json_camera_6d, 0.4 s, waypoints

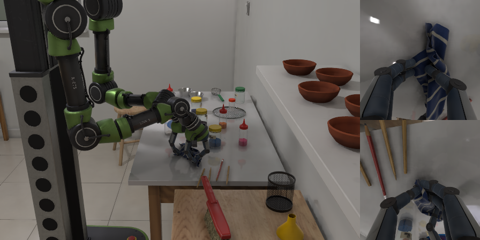R 65 149 1479, 1 87 50, -100 -2 6, 0, tips 0 -4 142, 12 7 144, -12 7 145. L 9 128 1594, 1 93 37, 98 -8 17, 19, tips 0 19 145, 12 -18 146, -12 -18 146. Base. Camera 728, -1 -93 -37
{"right": {"position": [0.065, 0.149, 1.479], "rotation": [-0.060, 0.498, -0.865, -0.998, -0.020, 0.058], "gripper": 0.000, "thumb": [0.000, -0.004, 0.142], "index": [0.012, 0.007, 0.144], "middle": [-0.012, 0.007, 0.145]}, "left": {"position": [0.009, 0.128, 1.594], "rotation": [-0.183, -0.366, 0.912, 0.983, -0.076, 0.167], "gripper": 0.019, "thumb": [0.000, 0.019, 0.145], "index": [0.012, -0.018, 0.146], "middle": [-0.012, -0.018, 0.146]}, "base": [0.000, 0.000, 0.000]}

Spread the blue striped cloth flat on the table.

{"right": {"position": [0.065, 0.148, 1.478], "rotation": [-0.060, 0.498, -0.865, -0.998, -0.020, 0.058], "gripper": 0.000, "thumb": [0.000, 0.010, 0.134], "index": [0.012, -0.006, 0.138], "middle": [-0.012, -0.006, 0.139]}, "left": {"position": [0.009, 0.134, 1.596], "rotation": [-0.183, -0.367, 0.912, 0.983, -0.075, 0.167], "gripper": 0.020, "thumb": [0.000, 0.019, 0.146], "index": [0.012, -0.018, 0.146], "middle": [-0.012, -0.018, 0.146]}, "base": [0.000, 0.000, 0.000]}
